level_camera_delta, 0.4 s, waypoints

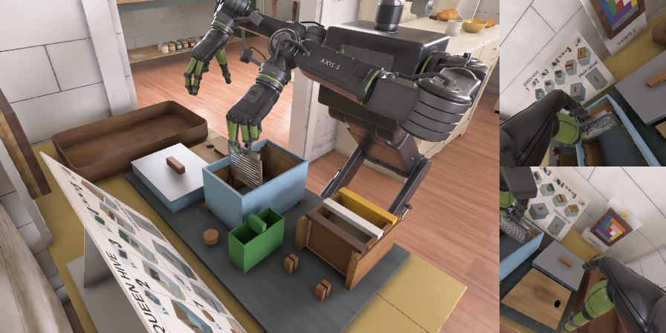R -105 310 830, 0 100 0, -75 0 -66, 96, tips 15 -12 123, 23 106 124, 6 106 125, -10 40 66, -21 39 60. L -13 360 586, -2 100 -7, 72 6 69, 3, tips 15 -36 125, 24 -54 126, 6 -55 125, -10 -42 56, -22 -42 51. Base. Camera 549, 0 57 82, 100 0 0

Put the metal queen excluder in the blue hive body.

R500500501t500500500i500500500r500500500l500500500 L503511497503500502497t501488496i498507498m500505498r500500500l500500500 B500500500
